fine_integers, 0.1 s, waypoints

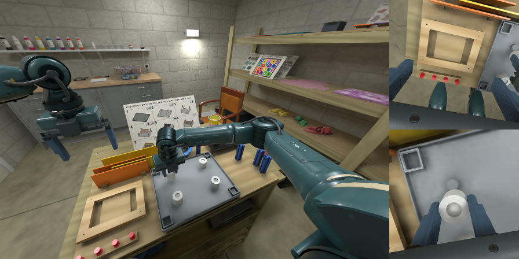R 486 -82 88, 21 0 -98, 2 -100 0, 37. L 489 130 283, 0 0 -100, 0 -100 0, 110. Base. Head -23 33. Camera 111 -35 536, 77 -33 -54, -39 -92 0
48601,-8166,8835,31207,257,3311,3671,48897,13024,28275,31415,4,2,11000,0,0,0,-4004,5733

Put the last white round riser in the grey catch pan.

49591,-8155,8437,31228,163,3247,2360,48877,12972,28278,31415,2,1,11000,46,48,-4,-4004,5733
